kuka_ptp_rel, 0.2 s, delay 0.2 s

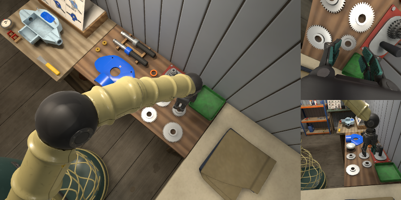R joints 129 -3 -16 84 19 -47 54, 856 -329 120, 0 0 -100, 97 25 0, 62. Torso joints 605. Camera 539 -384 1030, 24 19 -95, 63 -78 0

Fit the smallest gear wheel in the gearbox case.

PTP_REL {A1 -1.69, A2 0.39, A3 0.34, A4 -0.18, A5 0.22, A6 1.63, A7 -0.24}
